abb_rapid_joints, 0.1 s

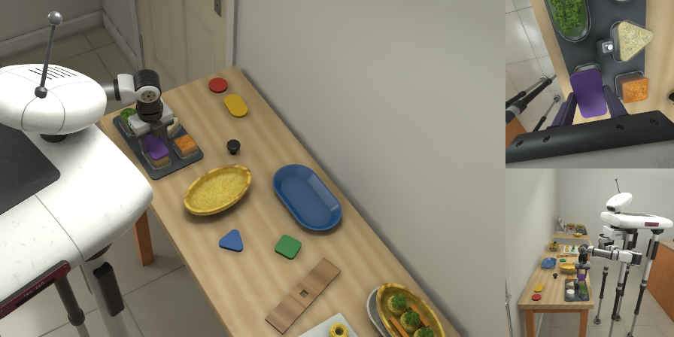R joints -106 96 82 137 80 92 68, 499 193 71, 0 0 -100, 99 -17 0, 49. Torso joints 598. Base. Camera -113 -763 1418, 45 42 -79, 73 -69 5
MoveAbsJ [-105.9,95.8,81.6,137.2,79.7,91.6,67.9], vmax, fine, tool0;
g_MoveTo 48.8;
Set_torso [597.7];
Set_base [0.0,0.0,0.0];

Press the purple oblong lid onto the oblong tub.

MoveAbsJ [-106.0,95.6,81.9,137.2,80.1,91.3,67.8], vmax, fine, tool0;
g_MoveTo 35.4;
Set_base [-0.1,0.1,0.0];
